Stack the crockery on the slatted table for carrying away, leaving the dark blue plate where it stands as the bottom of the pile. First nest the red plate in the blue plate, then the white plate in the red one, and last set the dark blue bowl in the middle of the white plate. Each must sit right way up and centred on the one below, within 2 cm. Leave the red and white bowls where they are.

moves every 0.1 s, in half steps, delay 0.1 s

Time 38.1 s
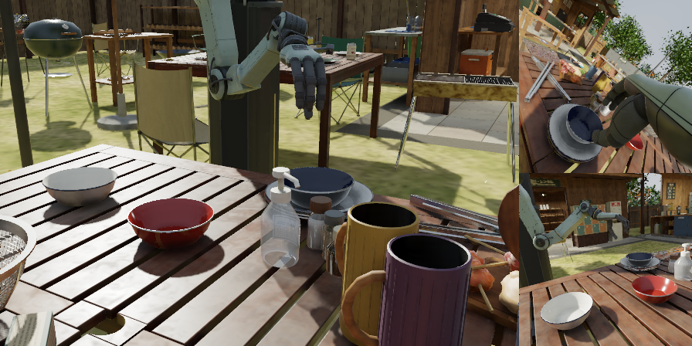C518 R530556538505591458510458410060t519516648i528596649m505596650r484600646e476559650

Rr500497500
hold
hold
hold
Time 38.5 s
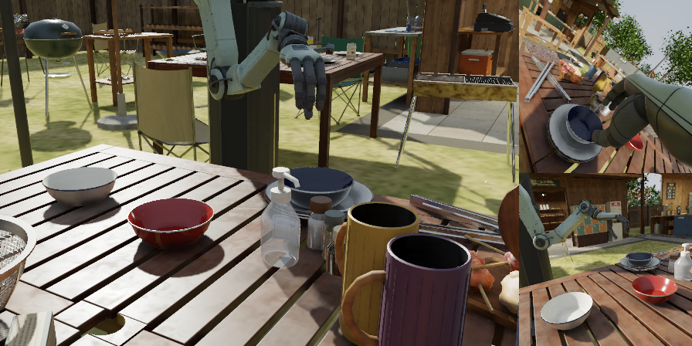C518 R530556538505591458510458410060t519516648i528596649m505596650r484597646e476559650

hold
hold
hold
hold
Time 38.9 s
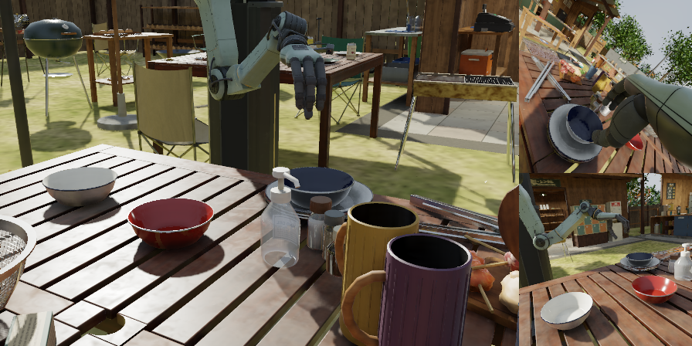C518 R530556538505591458510458410060t519516648i528596649m505596650r484597646e476559650

hold
hold
hold
hold
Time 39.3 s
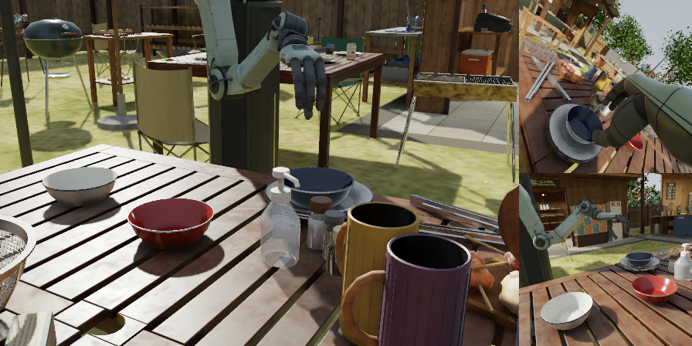C518 R530556538505591458510458410060t519516648i528596649m505596650r484597646e476559650

done
